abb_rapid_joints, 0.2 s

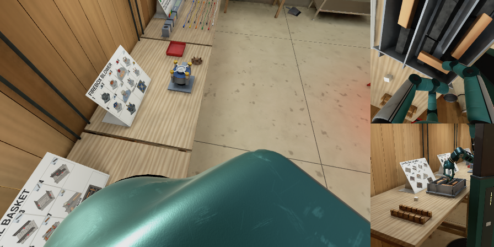R joints -103 -25 137 -40 -88 -117, 113 209 130, 4 13 -99, -82 -56 -10, 44, tips 0 25 119, 28 16 153, -29 17 152. Torso joints 837. Base. Camera 80 -46 856, 38 -35 -86, -67 -74 0
MoveAbsJ [-103.3,-25.0,136.7,-40.3,-87.6,-116.8], vmax, fine, tool0;
g_MoveTo 44.0;
Set_thumb [0.0,25.0,119.3];
Set_index [28.3,16.3,153.0];
Set_middle [-28.8,16.6,152.4];
Set_torso [837.0];
Set_base [0.0,0.0,0.0];

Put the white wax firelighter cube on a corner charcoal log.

MoveAbsJ [-102.7,-23.1,135.6,-40.0,-87.9,-117.8], vmax, fine, tool0;
g_MoveTo 43.9;
Set_thumb [0.0,24.9,119.7];
Set_index [28.1,16.8,153.0];
Set_middle [-28.9,16.7,152.4];
